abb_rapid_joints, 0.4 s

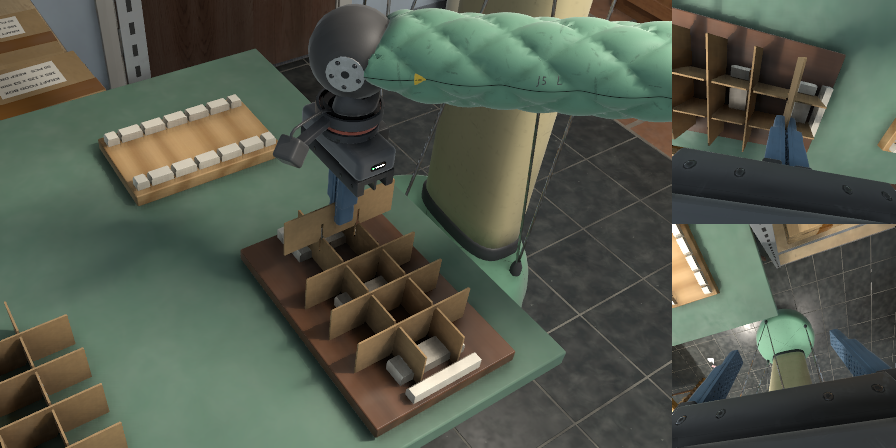R joints 61 42 -80 144 -110 101 -82, 420 -81 239, 0 0 -100, 0 -100 0, 110. L joints 13 72 -34 124 63 -83 46, 534 441 99, 0 0 -100, 6 -100 0, 1. Torso joints 813. Camera 887 974 696, -39 -60 -70, -87 50 6
T_ROB_R: MoveAbsJ [61.5,41.8,-79.8,144.0,-110.3,101.3,-81.7], vmax, fine, tool0;
T_ROB_R: g_MoveTo 110.0;
T_ROB_L: MoveAbsJ [12.7,71.7,-34.3,123.7,63.2,-83.4,46.2], vmax, fine, tool0;
T_ROB_L: g_MoveTo 1.2;
Set_torso [813.4];

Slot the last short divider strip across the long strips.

T_ROB_L: MoveAbsJ [12.4,71.2,-34.8,123.0,62.4,-82.8,46.0], vmax, fine, tool0;
T_ROB_L: g_MoveTo 0.2;
